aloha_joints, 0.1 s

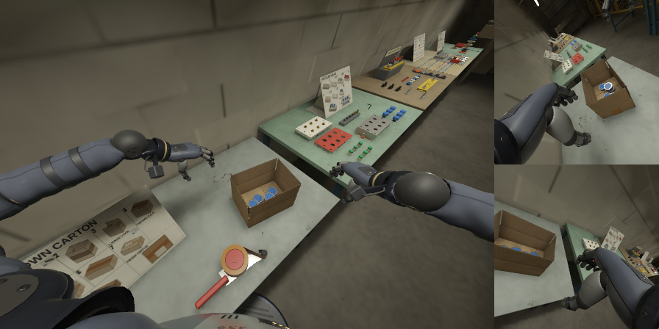R joints 83 73 -94 133 41 -54 60, 482 -227 1135, 17 4 -98, 95 26 17, 76, tips 15 1 125, 21 92 125, 4 92 126, -13 93 122, -27 91 109. L joints 48 75 -53 122 80 -45 -2, 478 232 1134, 12 -12 -99, -70 69 -17, 75, tips 15 -2 124, 21 -92 125, 4 -92 125, -13 -92 122, -27 -92 108. Torso joints 861. Base. Head 9 47. Camera 130 12 1572, 67 11 -73, 16 -99 0
[0.836, 1.305, -0.926, 2.132, 1.404, -0.788, -0.027, 0.78, 0.015, -0.002, 0.124, 0.021, -0.092, 0.125, 0.004, -0.092, 0.125, -0.013, -0.092, 0.122, -0.027, -0.092, 0.108, 1.454, 1.276, -1.641, 2.321, 0.724, -0.943, 1.055, 0.79, 0.015, 0.001, 0.125, 0.021, 0.092, 0.125, 0.004, 0.092, 0.126, -0.013, 0.093, 0.122, -0.027, 0.091, 0.109, 0.861, 0.000, 0.000, 0.000, 0.158, 0.820]

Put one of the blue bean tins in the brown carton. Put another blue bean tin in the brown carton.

[0.835, 1.310, -0.925, 2.139, 1.402, -0.785, -0.022, 0.79, 0.015, -0.002, 0.124, 0.021, -0.092, 0.125, 0.004, -0.093, 0.125, -0.013, -0.093, 0.122, -0.028, -0.094, 0.107, 1.454, 1.281, -1.641, 2.329, 0.720, -0.945, 1.058, 0.79, 0.015, 0.001, 0.125, 0.021, 0.092, 0.125, 0.004, 0.092, 0.126, -0.013, 0.092, 0.122, -0.028, 0.094, 0.108, 0.861, 0.036, 0.002, 0.094, 0.158, 0.820]
